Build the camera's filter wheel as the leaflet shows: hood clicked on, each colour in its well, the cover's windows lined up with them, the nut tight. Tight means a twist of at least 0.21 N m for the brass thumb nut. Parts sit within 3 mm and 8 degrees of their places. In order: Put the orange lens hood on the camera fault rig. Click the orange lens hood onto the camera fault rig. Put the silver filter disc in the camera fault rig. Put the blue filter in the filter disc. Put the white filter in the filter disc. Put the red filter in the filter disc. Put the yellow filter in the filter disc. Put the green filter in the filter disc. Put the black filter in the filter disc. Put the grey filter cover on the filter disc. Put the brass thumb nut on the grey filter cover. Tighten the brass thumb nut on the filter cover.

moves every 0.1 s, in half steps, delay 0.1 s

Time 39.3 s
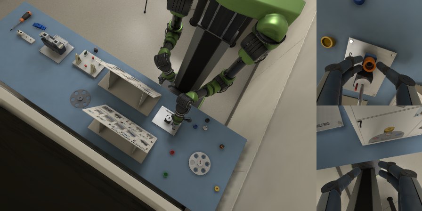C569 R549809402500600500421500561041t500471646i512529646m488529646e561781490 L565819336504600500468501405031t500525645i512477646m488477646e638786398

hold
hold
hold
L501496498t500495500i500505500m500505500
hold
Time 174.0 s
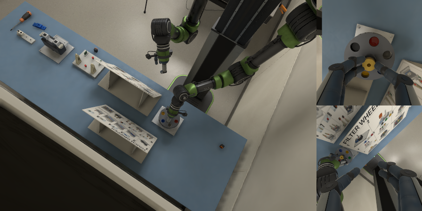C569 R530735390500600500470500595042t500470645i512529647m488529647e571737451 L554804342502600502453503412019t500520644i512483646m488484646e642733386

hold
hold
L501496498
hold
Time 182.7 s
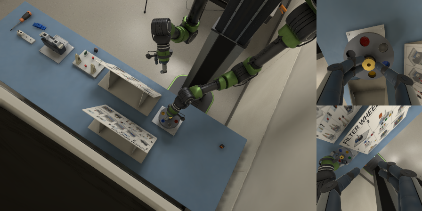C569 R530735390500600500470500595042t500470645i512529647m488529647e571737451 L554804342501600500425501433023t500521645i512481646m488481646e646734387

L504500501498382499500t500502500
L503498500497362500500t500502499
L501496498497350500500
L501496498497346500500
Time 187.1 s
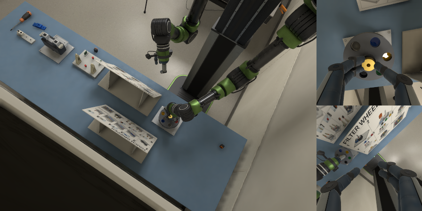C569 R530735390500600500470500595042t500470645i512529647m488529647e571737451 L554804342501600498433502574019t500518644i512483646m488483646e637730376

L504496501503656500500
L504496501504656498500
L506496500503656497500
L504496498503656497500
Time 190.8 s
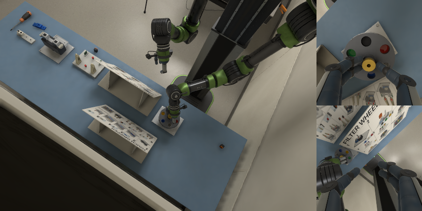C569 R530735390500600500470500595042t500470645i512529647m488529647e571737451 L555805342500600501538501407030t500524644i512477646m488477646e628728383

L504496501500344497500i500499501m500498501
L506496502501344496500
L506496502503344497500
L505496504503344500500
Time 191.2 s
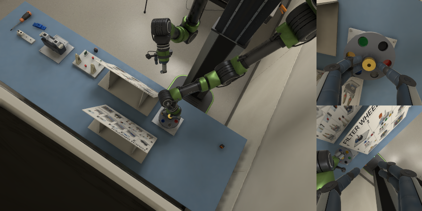C569 R530735390500600500470500595042t500470645i512529647m488529647e571737451 L555805342499600499595500470034t500526645i512475647m488475647e614718376

L505496504503342500500
L505496504503342500500
L505496504503342500500
L502496504504344501500
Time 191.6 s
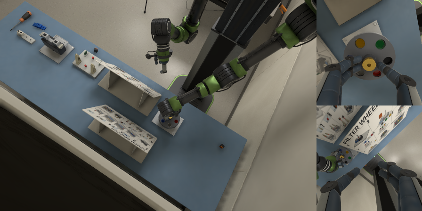C569 R530735390500600500470500595042t500470645i512529647m488529647e571737451 L555804342500600499584501554034t500526645i512475647m488475647e611713368

L502498504503344503500
L502498504503342503500
L502498504502342504500
L500496503502342504500
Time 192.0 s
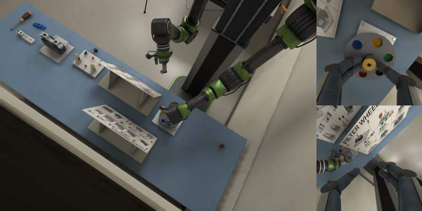C569 R530735390500600500470500595042t500470645i512529647m488529647e571737451 L555805342501600498512501599034t500526645i512475647m488475647e622721368

L500496503500344506500
L497496503502374504500
L497496503500420506500
hold
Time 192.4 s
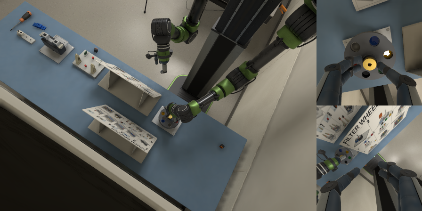C569 R530735390500600500470500595042t500470645i512529647m488529647e571737451 L555804342502600499434502575034t500526645i512475647m488475647e636729376

hold
hold
hold
Lt500496501i500506500m500505500
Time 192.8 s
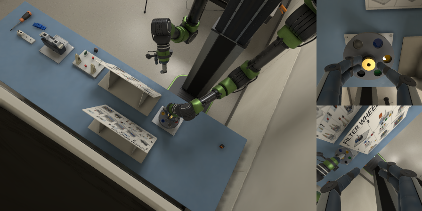C569 R530735390500600500470500595042t500470645i512529647m488529647e571737451 L554804342500600499423501563034t500526645i512475647m488475647e639731378

L503498503500502500500
L503498503500504500500t500496501i500506500m500505500
Lt500494500i500506500m500505500
L502500501500506500500t500494500i500501500m500505500
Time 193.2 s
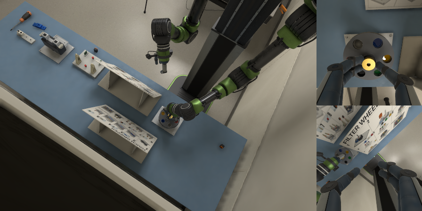C569 R530735390500600500470500595042t500470645i512529647m488529647e571737451 L554804342500600499423501564026t500522646i512480647m488479647e639731378

L502500501500514500500t500499499i500501499m500506500
L503500500500554500500t500487495i500512496m500509497
L504500501500598500500t500478489i500520492m500516493
L503500500502634501500t500476489i500521492m500517493
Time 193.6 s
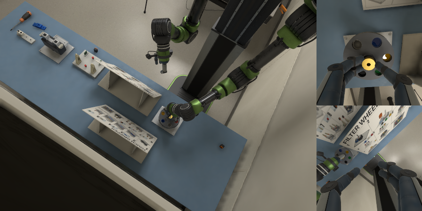C569 R530735390500600500470500595042t500470645i512529647m488529647e571737451 L554804342500600499426501568023t500521646i512480647m488481647e638730377

L503498500503650500500t500474487i500522491m500518492
L503498500503656500500t500471486i500524490m500520491
L503498500501658498500t500469483i500526488m500522489
L503498500501658498500m500522490
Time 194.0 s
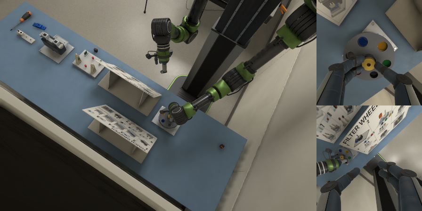C569 R530735390500600500470500595042t500470645i512529647m488529647e571737451 L555805342499600499500501600019t500519645i512482647m488483646e625723369

L502496501503656497500
L502496501503656497500
L502496501500658497500
L502496501500658497500
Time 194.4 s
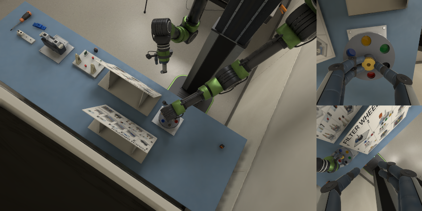C569 R530735390500600500470500595042t500470645i512529647m488529647e571737451 L555805342499600500569501572019t500519645i512482646m488484646e612713367

L502496501498658499500
L502498501498658499500
L503498503498658499500
L503496503498658499500
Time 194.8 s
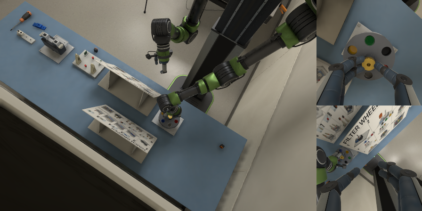C569 R530735390500600500470500595042t500470645i512529647m488529647e571737451 L555805342499600501598501481019t500519645i512482646m488484646e613716374

L503496503498658499500
L503496503497658500500
L503496503497658500500
L503496503496658502500
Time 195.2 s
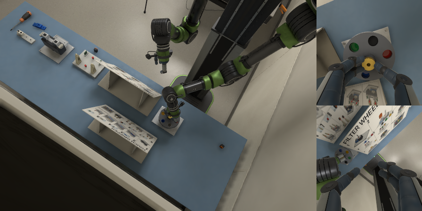C569 R530735390500600500470500595042t500470645i512529647m488529647e571737451 L554805342501600502548502412019t500519645i512482646m488484646e625726382

L503496503496658502500
L505496504497650503500
L504496501497642503500
L504496501497610503500
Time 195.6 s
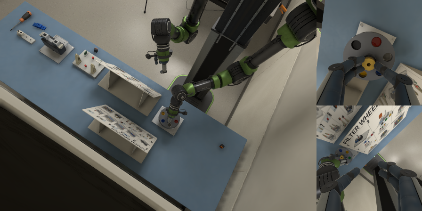C569 R530735390500600500470500595042t500470645i512529647m488529647e571737451 L554805342502600501464502407019t500519645i512482646m488484646e640732386

L503496500496568505500
hold
hold
hold
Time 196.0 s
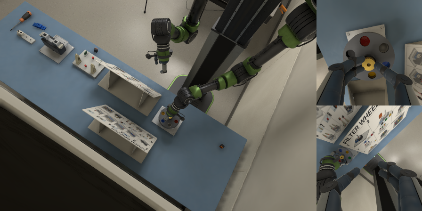C569 R530735390500600500470500595042t500470645i512529647m488529647e571737451 L554805342502600499426501433019t500519645i512482646m488484646e646734387

hold
L503496500502500501500t500478490i500519493m500516494
L504496501502498501500t500493498i500506499m500505499
L503496500502494501500t500501500i500499500m500499500
L504496498499484502500t500502500i500498500m500498500
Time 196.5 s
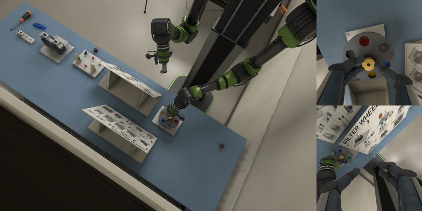C569 R530735390500600500470500595042t500470645i512529647m488529647e571737451 L554805342501600500425501434020t500519645i512482647m488483646e646734387

L506498500500452500500t500503499i500497499m500497499
L504498501500416500500t500503500i500495500m500496500
L503500500500382500500t500505500i500495500m500494500
L501498498497364500500t500505500m500495500
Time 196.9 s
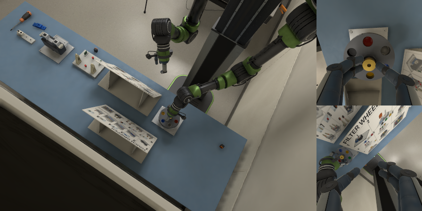C569 R530735390500600500470500595042t500470645i512529647m488529647e571737451 L555804342501600501441501419028t500524645i512478647m488479646e644734387

L500496497497386500500t500503500m500497500
L501496498496430499500t500500501
L502496501497470500500
L502498501
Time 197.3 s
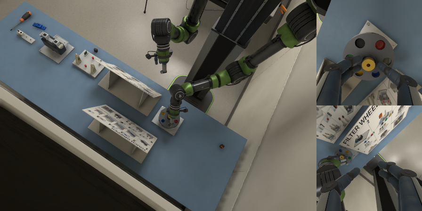C569 R530735390500600500470500595042t500470645i512529647m488529647e571737451 L555804342500600501497501400036t500528645i512475647m488475646e635731385

Lt500499500
hold
Lt500494500i500505500m500504501
hold
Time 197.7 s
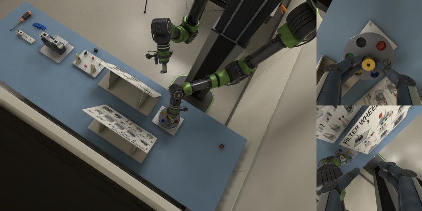C569 R530735390500600500470500595042t500470645i512529647m488529647e571737451 L555804342501600500504500400035t500526646i512475647m488475646e634730385

L502500501500502500500t500494500i500505500m500505500
L504498501500504500500t500494500i500505500m500506500
L504498501t500499500i500501500m500506500
L504498501500506500500t500497499i500502499m500502499
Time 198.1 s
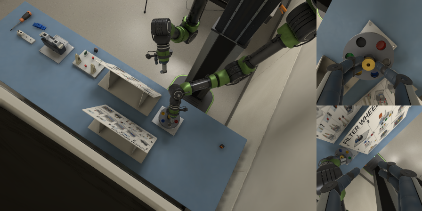C569 R530735390500600500470500595042t500470645i512529647m488529647e571737451 L554804342501600500504500400024t500521646i512480647m488480647e634730385

L502500501500520500500t500484494i500512496m500511496
L502500501501562498500t500475488i500519493m500518492
L502498501501604498500t500475488m500518493
L503498503500628500500t500473487i500520492m500520492
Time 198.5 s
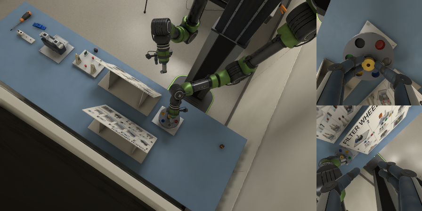C569 R530735390500600500470500595042t500470645i512529647m488529647e571737451 L554805342501600500492500400021t500519645i512482646m488481646e636731386

L505496504500630503500t500471485i500523490m500522491
L503496503499598504500t500470483i500525489m500522490
L504496501497558503500
hold
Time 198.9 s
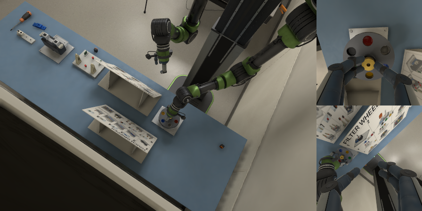C569 R530735390500600500470500595042t500470645i512529647m488529647e571737451 L554805342502600500432501427019t500518645i512481646m488483646e645734387

L504496501499510502500
hold
hold
L504496501500502500500t500481492i500516494m500514495
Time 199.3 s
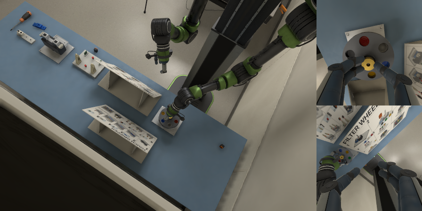C569 R530735390500600500470500595042t500470645i512529647m488529647e571737451 L554805342501600499425500434019t500518645i512481646m488483646e646734387

L504498501500500500500t500497499i500503499m500502499
L504498501500496500500t500501500i500499500m500499500
L506498500500486500500t500502500i500498500m500497500
L506498500500452500500t500502500i500497500m500497500
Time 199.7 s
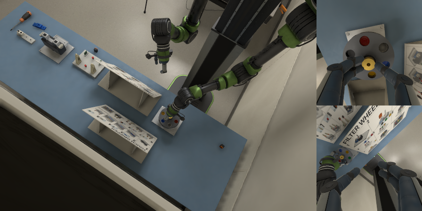C569 R530735390500600500470500595042t500470645i512529647m488529647e571737451 L554804342501600499426500433024t500521645i512480647m488481646e646734387

L504498501500414500500t500504500i500496500m500495500
L502498501500382500500t500504500m500494500
L501498498497364500500t500504500m500496500
L501496498497388500500t500502500i500499500
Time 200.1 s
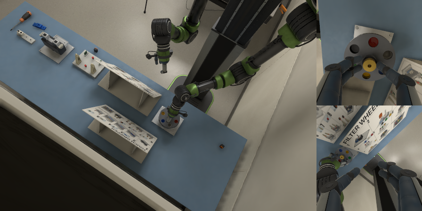C569 R530735390500600500470500595042t500470645i512529647m488529647e571737451 L555805342501600501464501407033t500526645i512476647m488476646e642733387

L501496498497430500500i500499500
Lt500499500
L502498501498490499500
hold
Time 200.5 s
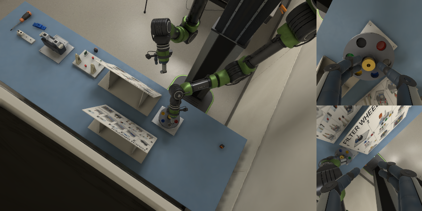C569 R530735390500600500470500595042t500470645i512529647m488529647e571737451 L555804342501600500504500400035t500526645i512475647m488475646e635731385

L503498500
hold
Lt500496500i500505500m500504500
L502500501500502500500
Lt500496500i500505500m500504500
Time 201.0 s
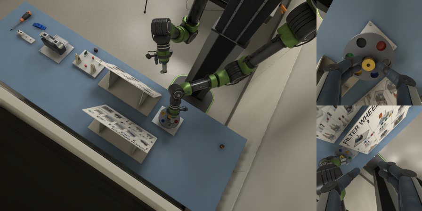C569 R530735390500600500470500595042t500470645i512529647m488529647e571737451 L555804342501600500505500400032t500525645i512476647m488476646e634730385

L502498501500504500500t500496500i500505500m500504500
L503498500502506501500t500496500i500505500m500504500
L503498500502506501500t500501500i500502500m500504500
L503498500500520500500t500493498i500507498m500505499
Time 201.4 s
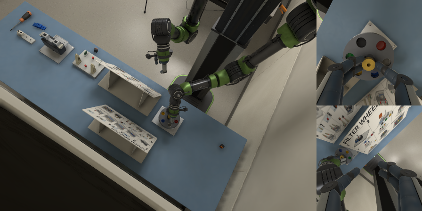C569 R530735390500600500470500595042t500470645i512529647m488529647e571737451 L554804342501600500503500400024t500521645i512480647m488480646e634730385

L502500501500562500500t500480492i500516494m500514495
L502500501500602500500t500470485i500524489m500522490
L502498501502626501500t500470484i500525489m500523490
L503498503500630503500t500470484i500526488
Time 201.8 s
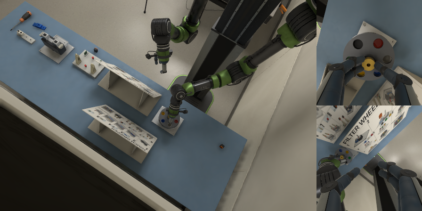C569 R530735390500600500470500595042t500470645i512529647m488529647e571737451 L554805342502600501476501403020t500519645i512482647m488483646e638732386

L504496501497600503500
Li500528487m500518492
Li500530486m500514493
L511496494499508502500
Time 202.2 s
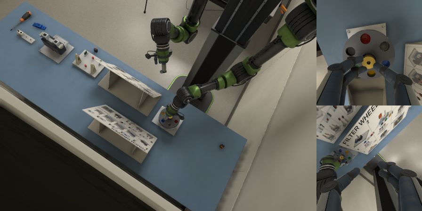C569 R530735390500600500470500595042t500470645i512529647m488529647e571737451 L553805343501600500426501432016t500517644i512480647m488489644e645734387

hold
Li500531485m500512494
hold
Lt500482493i500520493m500507497
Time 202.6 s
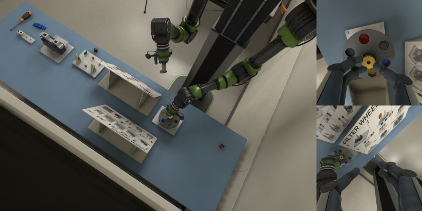C569 R530735390500600500470500595042t500470645i512529647m488529647e570737451 L553805343500600500424500435016t500517644i512480647m488489644e646734387

Lt500497499i500504499m500501499
Lt500501500i500499500m500499500
Lt500502500i500498500m500498500
L508498494t500502500i500497500m500499500
Lt500505500i500494500m500493500
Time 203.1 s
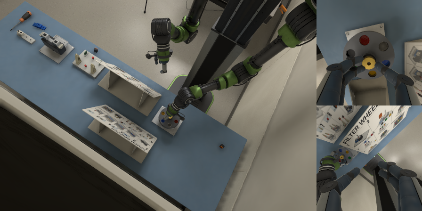C569 R530735390500600500470500595042t500470645i512529647m488529647e571737451 L554804342500600499424500435022t500521645i512478647m488485646e646734387

Lt500510500i500493499m500487500
Lt500510500m500486500
Lt500504501
Li500499500m500497501
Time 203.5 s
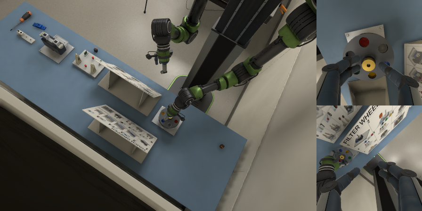C569 R530735389500600500469500595042t500470645i512529647m488529647e571737451 L554804342500600499424500435043t500531645i512471646m488471646e646734387

L503490503
L503472503m500502500
L506448502
L513422506m500501500
